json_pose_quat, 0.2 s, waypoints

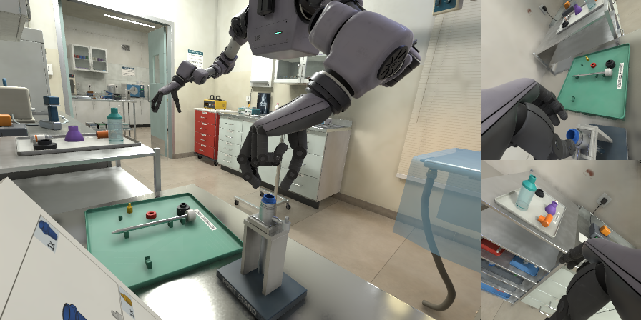R 344 -388 240, 0 0 -100, 100 0 0, 96, tips 15 -12 123, 26 105 124, 5 106 125, -16 106 122, -40 102 103. L 482 515 203, 6 2 -100, -71 71 -3, 30, tips 15 -24 125, 22 -69 125, 5 -69 126, -11 -40 66, -27 -38 59. Base. Camera 735 779 327, -57 -78 -26, -82 57 7
{"right": {"position": [0.344, -0.388, 0.240], "rotation": [0.000, -0.707, -0.707, 0.000], "gripper": 0.096, "thumb": [0.015, -0.012, 0.123], "index": [0.026, 0.105, 0.124], "middle": [0.005, 0.106, 0.125], "ring": [-0.016, 0.106, 0.122], "little": [-0.040, 0.102, 0.103]}, "left": {"position": [0.482, 0.515, 0.203], "rotation": [0.030, -0.383, 0.923, -0.003], "gripper": 0.030, "thumb": [0.015, -0.024, 0.125], "index": [0.022, -0.069, 0.125], "middle": [0.005, -0.069, 0.126], "ring": [-0.011, -0.040, 0.066], "little": [-0.027, -0.038, 0.059]}, "base": [0.000, 0.000, 0.000]}

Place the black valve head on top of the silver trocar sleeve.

{"left": {"position": [0.482, 0.515, 0.211], "rotation": [0.029, -0.383, 0.923, -0.004], "thumb": [0.015, -0.023, 0.125], "index": [0.023, -0.069, 0.125]}}
